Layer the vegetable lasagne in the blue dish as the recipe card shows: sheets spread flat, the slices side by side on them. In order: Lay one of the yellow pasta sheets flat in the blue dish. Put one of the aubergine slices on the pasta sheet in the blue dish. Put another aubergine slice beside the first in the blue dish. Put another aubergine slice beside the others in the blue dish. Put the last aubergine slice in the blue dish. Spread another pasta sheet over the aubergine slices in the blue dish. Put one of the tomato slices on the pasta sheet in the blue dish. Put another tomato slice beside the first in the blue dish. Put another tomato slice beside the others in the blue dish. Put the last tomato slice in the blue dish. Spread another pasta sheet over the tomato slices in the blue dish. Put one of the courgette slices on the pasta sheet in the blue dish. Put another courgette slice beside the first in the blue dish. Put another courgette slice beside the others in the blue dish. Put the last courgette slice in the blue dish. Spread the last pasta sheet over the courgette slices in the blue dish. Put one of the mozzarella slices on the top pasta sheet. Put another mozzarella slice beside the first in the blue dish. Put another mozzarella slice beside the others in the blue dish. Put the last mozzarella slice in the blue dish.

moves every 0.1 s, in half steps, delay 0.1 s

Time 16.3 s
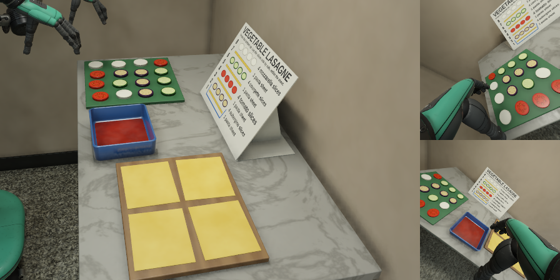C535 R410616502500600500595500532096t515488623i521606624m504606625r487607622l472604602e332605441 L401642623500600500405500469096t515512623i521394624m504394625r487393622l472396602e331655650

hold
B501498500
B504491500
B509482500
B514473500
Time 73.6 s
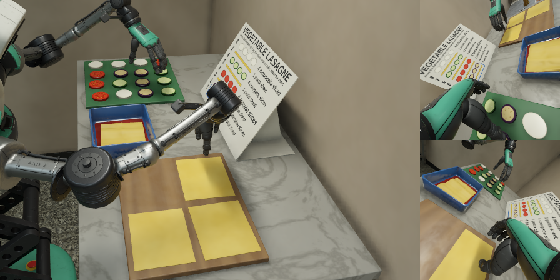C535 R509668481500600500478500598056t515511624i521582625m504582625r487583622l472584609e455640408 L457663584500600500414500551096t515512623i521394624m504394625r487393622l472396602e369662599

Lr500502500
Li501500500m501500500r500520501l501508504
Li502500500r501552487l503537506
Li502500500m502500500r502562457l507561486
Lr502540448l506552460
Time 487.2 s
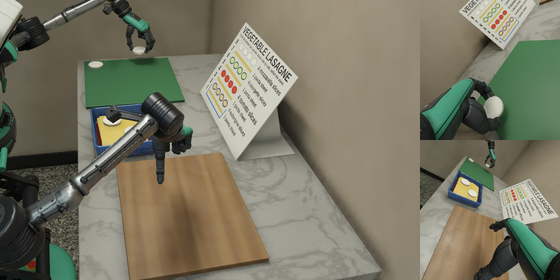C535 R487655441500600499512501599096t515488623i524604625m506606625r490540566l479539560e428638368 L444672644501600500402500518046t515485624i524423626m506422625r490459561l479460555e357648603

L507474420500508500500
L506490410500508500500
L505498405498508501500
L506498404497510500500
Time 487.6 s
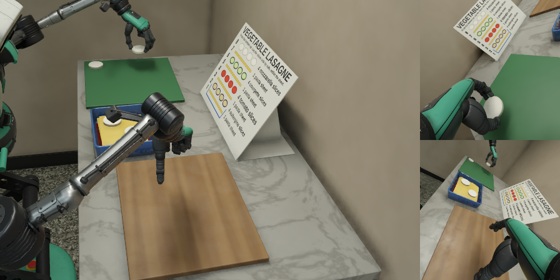C535 R487655441500600499512501599096t515488623i524604625m506606625r490540566l479539560e428638368 L446667628501600501403500523046t515484624i523424626m506423625r490459561l479460555e352647603

L506498404497510500500e474490501
L506496404499510498500
L506498404500508500500
L509500404498510501500
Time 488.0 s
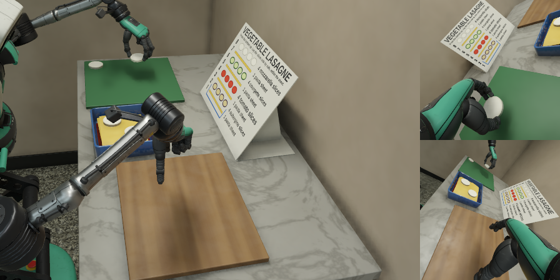C535 R487655441500600499512501599096t515488623i524604625m506606625r490540566l479539560e428638368 L447666609501600501404500529046t516484624i523424626m506423625r490459561l479460555e347646604

L509502404497510500500
L508504403499510498500
L506502404500508500500
L509500404500508500500t499496500i500503499m500502500
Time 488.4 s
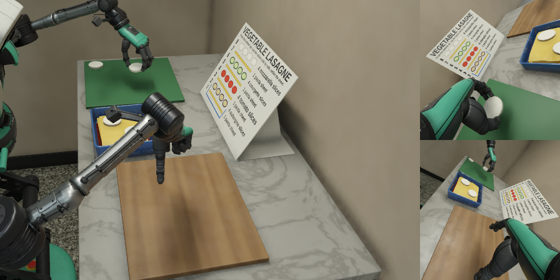C535 R487655441500600499512501599096t515488623i524604625m506606625r490540566l479539560e428638368 L449667589501600501406500535045t516484624i523424626m506423625r490459561l479460555e348647604

L512498407497510500500
L510498409497510500500
L508498408500510500500
L505498405500508500500
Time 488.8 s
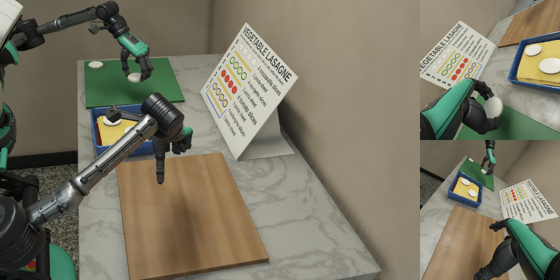C535 R487655441500600499512501599096t515488623i524604625m506606625r490540566l479539560e428638368 L451667568501600500409500542045t514484624i524425625m506423625r490459561l479460555e355651603

L505498403499508498500e544510493
L506498404499510498500e549510489
L506496407500510500500e555512487
L503496407498510501500e556512483
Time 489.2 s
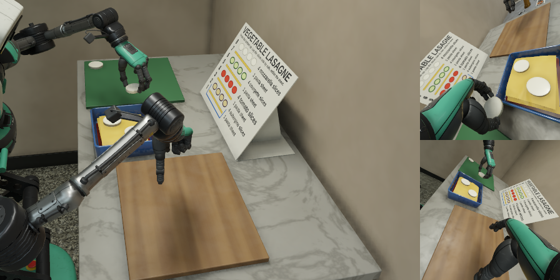C535 R487655441500600499512501599096t515488623i524604625m506606625r490540566l479539560e428638368 L452667551501600500412501547045t514484624i524425625m506423625r490459561l479460555e362652602

L503508407498508501500
L507516411499508498500
L506532428499508498500
L502544453
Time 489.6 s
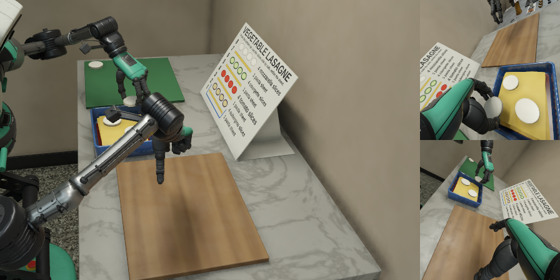C535 R487655441500600499512501599096t515488623i524604625m506606625r490540566l479539560e428638368 L453669533501600500415501552044t514484624i524425625m506423625r490459561l479460555e374655598

L499548477500502500500
L498540491
L499526498t501496500i500502500m500502500
hold
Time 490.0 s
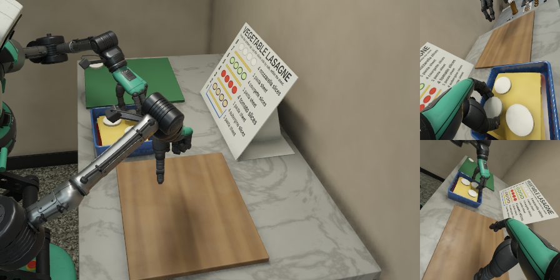C535 R487655441500600499512501599096t515488623i524604625m506606625r490540566l479539560e428638368 L453678528501600500415501553044t514484624i524425625m506423625r490459561l479460555e375660596

hold
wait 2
L500500500
L501502502
L501504502
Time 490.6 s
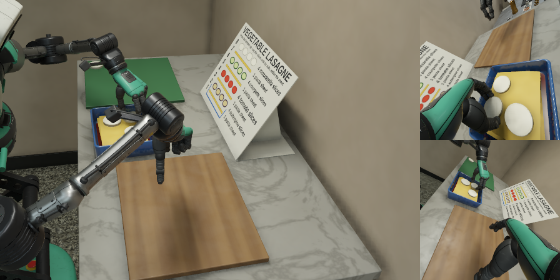C535 R487655441500600499512501599096t515488623i524604625m506606625r490540566l479539560e428638368 L453679528501600500415501553044t515484625i524425625m506424625r490459561l479460555e375660596

L500504500
L498506501
L497506500
L498506501
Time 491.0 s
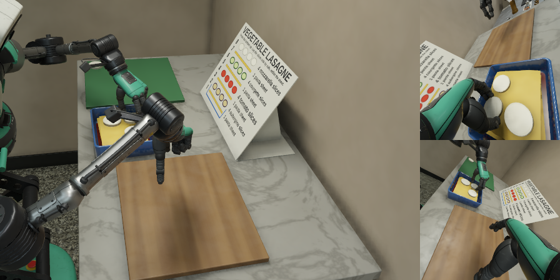C535 R487655441500600499512501599096t515488623i524604625m506606625r490540566l479539560e428638368 L453680529501600499415501553044t515484625i524425625m506424625r490459561l479460555e374660596

L500506500
L500508500
L500506500
L498504501
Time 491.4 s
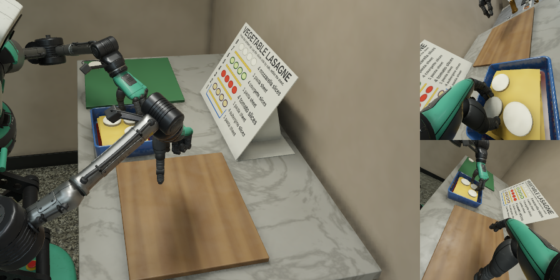C535 R487655441500600499512501599096t515488623i524604625m506606625r490540566l479539560e428638368 L453681529500600499415501553044t515484625i524425625m506424625r490459561l479460555e374661596

L500500500
hold
hold
L498500501
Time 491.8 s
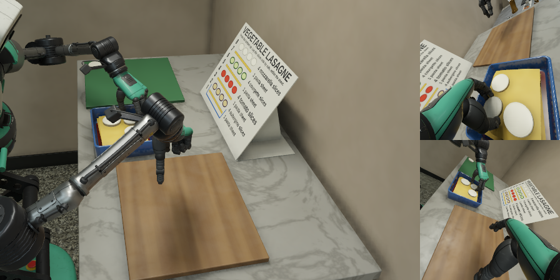C535 R487655441500600499512501599096t515488623i524604625m506606625r490540566l479539560e428638368 L453681528501600500415501553044t515483625i524424625m506424625r490459561l479460555e374661596

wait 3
Lt500496500i500503500m500503500
Lt500498500i500501500m500501500l500500501
L500498500t500502500i500496500m500497500r500500502l500501502
Lt500506500i500492500m500493500r499499503l500501504
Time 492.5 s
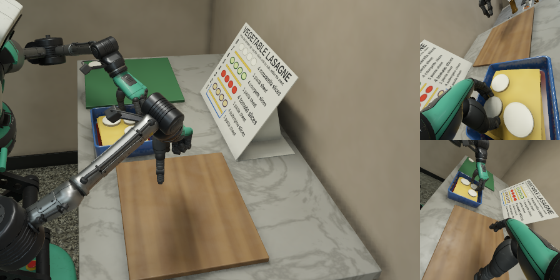C535 R487655441500600499512501599096t515488623i524604625m506606625r490540566l479539560e428638368 L453681529501600500415501553045t515484625i524423625m506423626r490459562l479460556e374661596

Lt500507500i500492500m500493500r499499503l500501504
Lr500500502l500500502
Ll500500501
Lr500501501
Lr500501501
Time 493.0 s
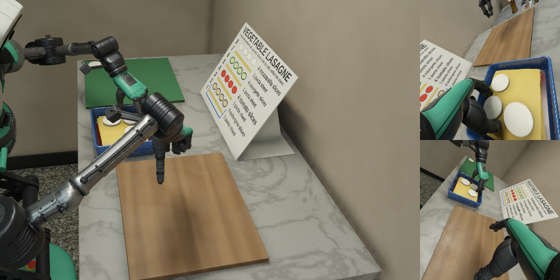C535 R487655441500600499512501599096t515488623i524604625m506606625r490540566l479539560e428638368 L453681529501600500415501553060t515491625i524415625m506416626r490460566l478461559e374661596

hold
L500498500
L500496500
L501492502
L501492502
hold
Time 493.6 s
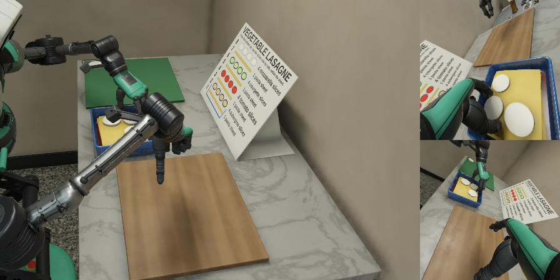C535 R487655441500600499512501599096t515488623i524604625m506606625r490540566l479539560e428638368 L454680529501600500415501553060t515491625i524415625m506416626r490460566l478461559e374661596

hold
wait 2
L499488498t500502500i500499500m500498500
L499476498
L497456505
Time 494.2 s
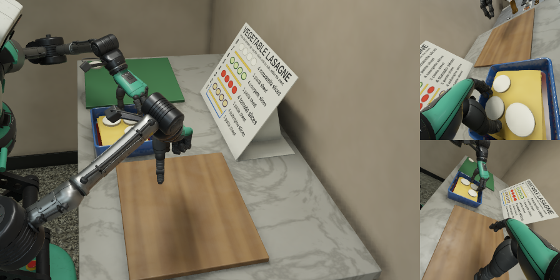C535 R487655441500600499512501599096t515488623i524604625m506606625r490540566l479539560e428638368 L454678529501600500415501553061t515491625i524415625m506415626r490460566l478461559e375660596

L493444517
L480448544500498500500
L467464566
L458484582500498500500
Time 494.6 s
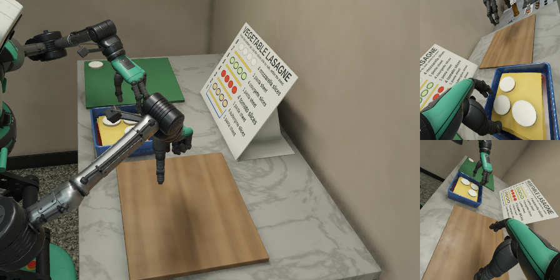C535 R488655441500600499512500599096t515488623i524604625m506606625r490540566l479539560e428638368 L451669534501600500415501553063t515492625i524415625m506414626r490460566l478461559e374657597

L456498586500498500500
L454504590
L456504592501498502500
L457500591
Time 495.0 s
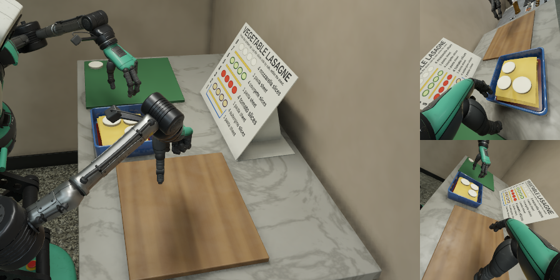C535 R487655441500600499512500599096t515488623i524604625m506606625r490540566l479539560e428638368 L442668552501600500414501552063t515492625i524415625m506414626r490460566l478461559e355652603

L456500586501498502500
L457500585498498501500
L457502585498496501500
L454500588
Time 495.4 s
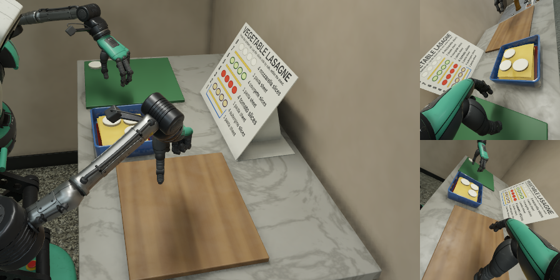C535 R487655441500600499512500599096t515488623i524604625m506606625r490540566l479539560e428638368 L434668569501600499414501551063t515492625i524415625m506414626r490460566l478461559e336640603

L453500589e434444476
L454502588500498500500e448460477
L457504585
L459506587501498502500
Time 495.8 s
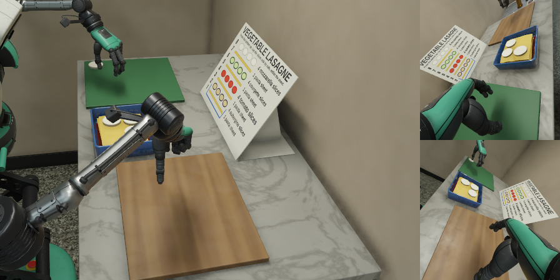C535 R487655441500600499512500599096t515488623i524604625m506606625r490540566l479539560e428638368 L424669587501600499413501549063t515492625i524415625m506414626r490460566l478461559e322628598

L460504588501498502500
L457500591
L454496590501498502500
L456498592501496502500
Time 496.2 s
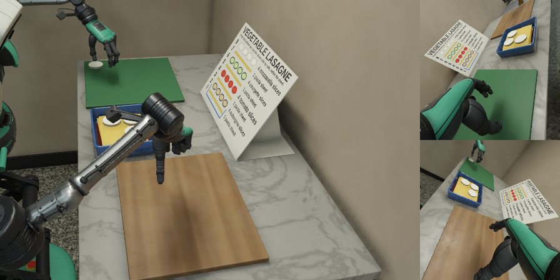C535 R487655441500600499512501599096t515488623i524604625m506606625r490540566l479539560e428638368 L416669605501600500412501548063t515492625i524415625m506414626r490460566l478461559e317625595

L458502592
L458504592500498500500
L459506589500498500500
L462522581
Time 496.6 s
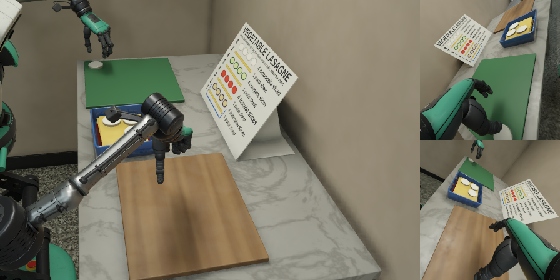C535 R487655441500600499512501599096t515488623i524604625m506606625r490540566l479539560e428638368 L407670624501600500411501546063t515492625i524415625m506414626r490460566l478461559e316625595

L469540567501498502500
L479558543
L489562518
L496552501
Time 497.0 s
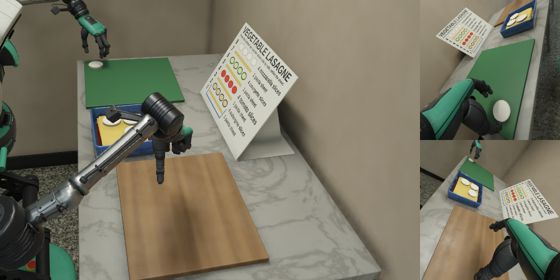C535 R487655441500600499512501599096t515488623i524604625m506606625r490540566l479539560e428638368 L402680635501600500411501545063t515492625i524415625m506414626r490460566l478461559e318628596

L499534496
L500516497
hold
L500500500
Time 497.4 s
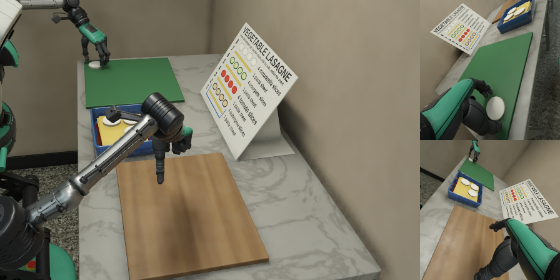C535 R487655441500600499512501599096t515488623i524604625m506606625r490540566l479539560e428638368 L402685635501600500411500545063t515492625i524415625m506414626r490460566l478461559e318628596

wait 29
L497506500
L497510500
L499512498
L502510499
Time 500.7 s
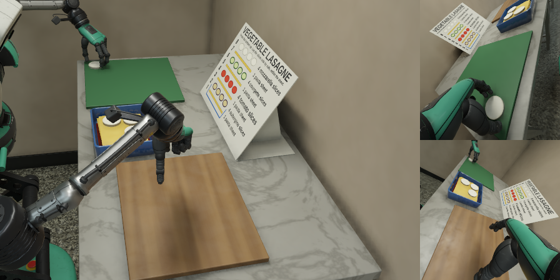C535 R487655441500600499512501599096t515488623i524604625m506606625r490540566l479539560e428638368 L401686635501600500411500545063t515492625i524415625m506414626r490460566l478461559e318628596

L502508499
L500506500
L499504498
L499504498
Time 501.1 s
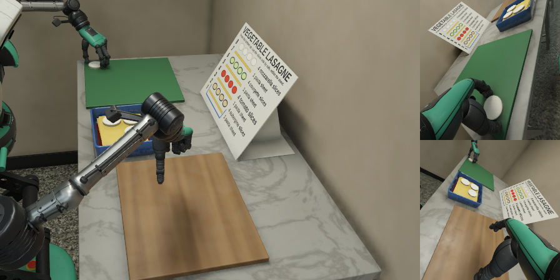C535 R487655441500600499512501599096t515488623i524604625m506606625r490540566l479539560e428638368 L401688635500600500411500545063t515492625i524415625m506414626r490460566l478461559e318628596

L500504500
L500500500
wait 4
Lm501500500
hold
Lt500497500i500504500m500504500
Lt500496500i500505500m500505500
Li500505500m500505500
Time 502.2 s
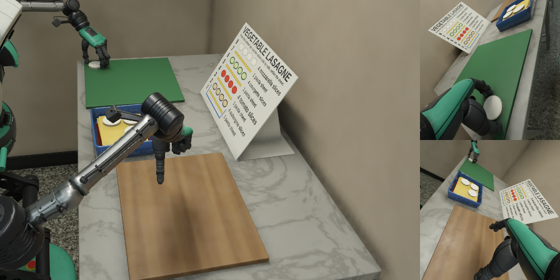C535 R487655441500600499512501599096t515488623i524604625m506606625r490540566l479539560e428638368 L401688635501600500411500545062t515492625i524415625m507415625r490460566l478461559e318628596

Lt500496500i500505500m500505500
Lt500496500i500505500m500505500
Lt500496500i500505500m500505500
Lt500501500i500505500m500505500
